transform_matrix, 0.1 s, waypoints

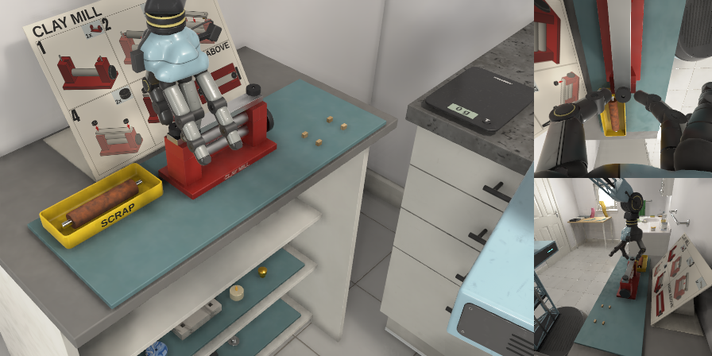R 716 96 150, 0 0 -100, -97 25 0, 38, tips 0 -32 176, 30 125 157, 0 29 178, -30 122 159. Camera 101 723 736, 44 -64 -63, -82 -57 1
matrix: -0.254 -0.967 0.002 0.716 -0.967 0.254 -0.002 0.096 0.001 -0.003 -1.000 0.150; gripper: 0.038; thumb: 0.000 -0.032 0.176; index: 0.030 0.125 0.157; middle: 0.000 0.029 0.178; ring: -0.030 0.122 0.159

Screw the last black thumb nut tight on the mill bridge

matrix: 0.346 -0.938 -0.005 0.716 -0.938 -0.346 -0.002 0.097 0.001 0.005 -1.000 0.149; gripper: 0.039; thumb: 0.000 -0.033 0.176; middle: 0.000 0.029 0.179; ring: -0.030 0.124 0.157
